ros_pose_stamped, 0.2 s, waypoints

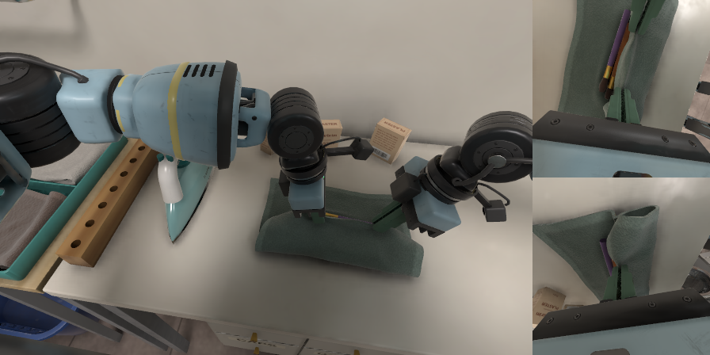R 473 -156 881, 0 35 -94, -100 0 0, 3. L 475 -43 882, 0 -30 -96, -100 0 0, 4. Base. Head 9 49. Camera 200 12 1284, 65 10 -75, 15 -99 0
right_pose: {position: {x: 0.4735, y: -0.1557, z: 0.8811}, orientation: {x: -0.695, y: 0.696, z: 0.126, w: 0.128}}
right_gripper: {position: 0.0033}
left_pose: {position: {x: 0.4747, y: -0.0432, z: 0.8815}, orientation: {x: 0.699, y: -0.699, z: 0.106, w: 0.106}}
left_gripper: {position: 0.0036}
base: {forward: 0.0000, left: 0.0000, turn_left: 0.000}
head: {pan: 0.152, tilt: 0.849}

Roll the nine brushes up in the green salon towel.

right_pose: {position: {x: 0.4761, y: -0.1563, z: 0.8764}, orientation: {x: -0.696, y: 0.696, z: 0.125, w: 0.128}}
left_pose: {position: {x: 0.4776, y: -0.0425, z: 0.8765}, orientation: {x: 0.700, y: -0.698, z: 0.107, w: 0.105}}
left_gripper: {position: 0.0000}
base: {forward: 0.0000, left: 0.0001, turn_left: 0.000}
head: {pan: 0.154, tilt: 0.849}
